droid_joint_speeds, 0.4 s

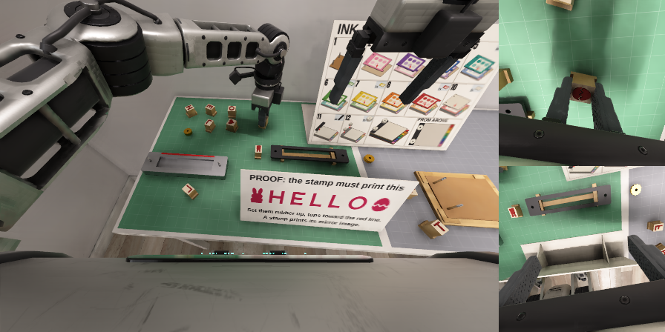R joints 90 51 -61 119 -74 115 -108, 349 -202 245, 0 0 -100, 0 -100 0, 110. L joints 90 -4 -106 55 -81 77 -53, 513 -45 39, 0 0 -100, 94 -35 0, 25. Torso joints 421. Base. Head 0 59. Camera 108 0 418, 52 0 -86, 0 -100 0

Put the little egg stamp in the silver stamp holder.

[0.00, 0.00, 0.00, 0.00, 0.00, 0.00, 0.00, 0.00, 0.22, 0.36, 0.01, 0.60, 0.04, 0.03, 0.32, 0.81, -0.001, 0.000, 0.000, 0.000, 0.00, 0.00]
